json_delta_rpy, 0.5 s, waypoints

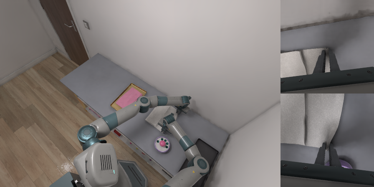R 576 53 16, -1 6 -100, 19 -98 -6, 13. L 814 97 16, 9 7 -99, 20 -98 -5, 13. Base. Camera 146 -182 1283, 34 44 -83, 78 -63 -1

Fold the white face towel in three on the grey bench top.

{"right": {"position": {"x": -1.2, "y": 8.2, "z": -0.1}, "rotation": {"roll": -0.2, "pitch": 0.0, "yaw": 0.0}, "grip": 0.06}, "left": {"position": {"x": -1.5, "y": 8.0, "z": -1.2}, "rotation": {"roll": -0.1, "pitch": 0.0, "yaw": 0.0}, "grip": 0.04}, "base": {"forward": -0.1, "left": 0.1, "turn_left": 0.0}}
